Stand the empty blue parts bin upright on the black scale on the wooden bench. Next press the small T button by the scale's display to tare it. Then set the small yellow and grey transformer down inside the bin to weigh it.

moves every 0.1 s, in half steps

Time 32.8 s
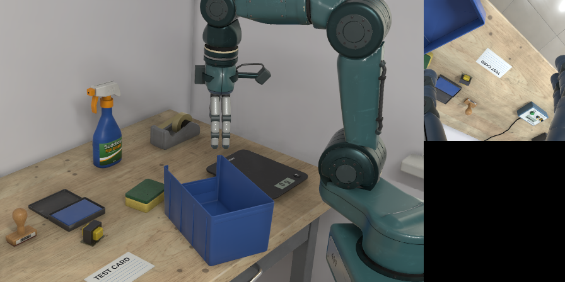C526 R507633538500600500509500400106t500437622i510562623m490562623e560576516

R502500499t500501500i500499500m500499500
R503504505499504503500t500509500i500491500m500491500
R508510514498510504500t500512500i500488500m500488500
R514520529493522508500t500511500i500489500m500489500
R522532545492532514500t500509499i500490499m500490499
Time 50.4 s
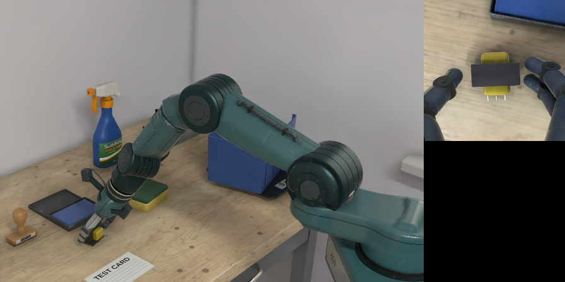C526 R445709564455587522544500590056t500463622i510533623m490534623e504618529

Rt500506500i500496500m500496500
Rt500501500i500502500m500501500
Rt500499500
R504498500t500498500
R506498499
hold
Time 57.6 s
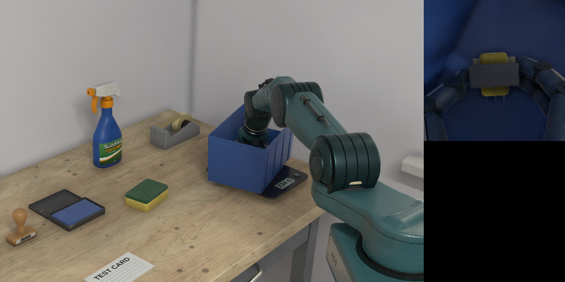C526 R531703649495587550599500510040t500473622i510527623m490527623e547633568

R501498497t500492500i500508500m500508500
R502484496t500489500i500510500m500510500
R501466495i500508500m500508500
R501440490t500495500
R503420489
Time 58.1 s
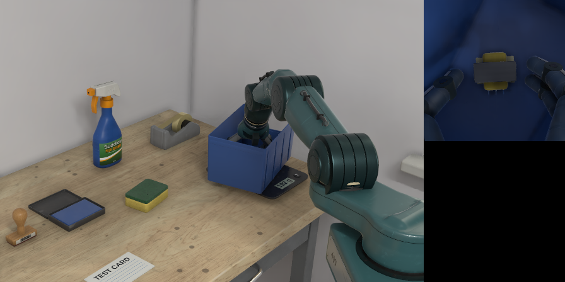C526 R532697648495587550599500510060t500462622i510537623m490537623e547627567

R502406487t500499501
R503400485
R502398476
R504402467
R505414458
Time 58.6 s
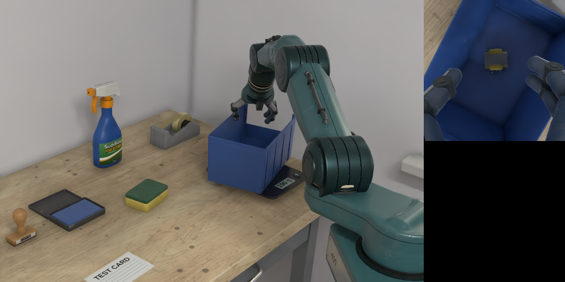C526 R532671643495586550599500510062t500461622i510537623m490537623e546609560

R506428450
R504448456
R503468470
R503486485
hold
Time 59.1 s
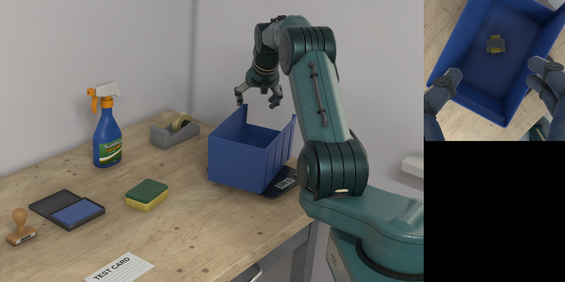C526 R533660635495586550599500510062t500461623i510537623m490537623e546599551

hold
hold
hold
hold
hold
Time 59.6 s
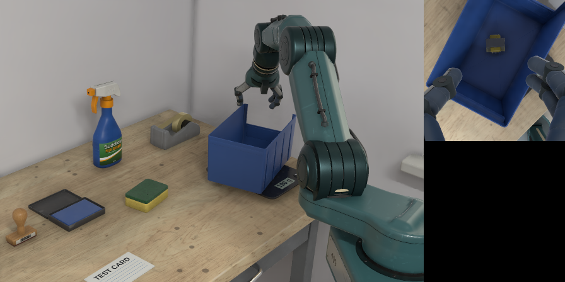C526 R533660635495587550599500510062t500461623i510537623m490537623e546599551

hold
hold
hold
hold
hold
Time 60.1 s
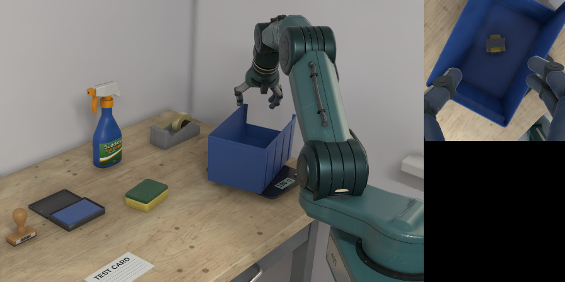C526 R533660635495587550599500510062t500461623i510537623m490537623e546599551

done
